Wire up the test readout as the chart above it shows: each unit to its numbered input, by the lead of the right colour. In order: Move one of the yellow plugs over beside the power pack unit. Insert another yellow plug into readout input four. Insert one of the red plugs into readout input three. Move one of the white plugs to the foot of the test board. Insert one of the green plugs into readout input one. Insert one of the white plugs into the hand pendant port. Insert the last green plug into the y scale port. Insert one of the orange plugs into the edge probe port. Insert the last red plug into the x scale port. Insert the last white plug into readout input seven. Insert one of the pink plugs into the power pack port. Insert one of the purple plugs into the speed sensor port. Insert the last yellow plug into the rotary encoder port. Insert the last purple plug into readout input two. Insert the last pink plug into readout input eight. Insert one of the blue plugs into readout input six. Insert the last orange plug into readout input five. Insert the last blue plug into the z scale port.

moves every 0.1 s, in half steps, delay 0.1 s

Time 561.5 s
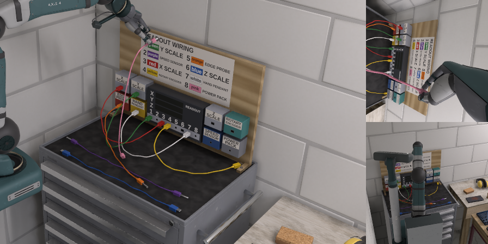C529 R488668680567572481515511598001t512528625i518549620m505540564e380635610

R539536464496508501500
R540536467496508501500
R538538468494506501500
R536540468494506501500
R536542468494506501500
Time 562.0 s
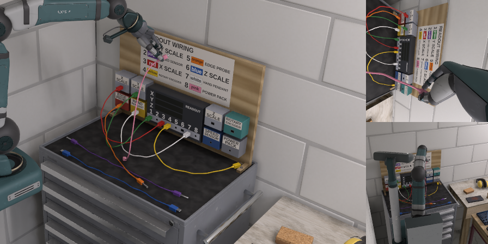C529 R499680670564572473522517596001t512528625i518549620m505540564e384635613

R536544470494504499500
R534546470492502499500
R534544470490500501500
R534544472490500501500
R532546472490498501500
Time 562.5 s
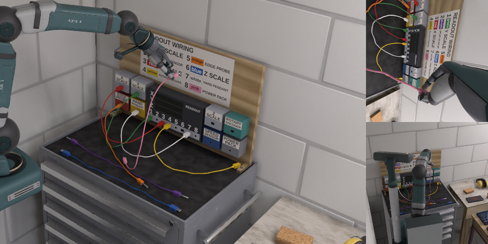C529 R508691664564570467523524594001t512528625i518549620m505540564e391636616

R530548471490498501500
R532546472490498501500
R534546472490498501500
R535546474488496501500
R535544476488496501500
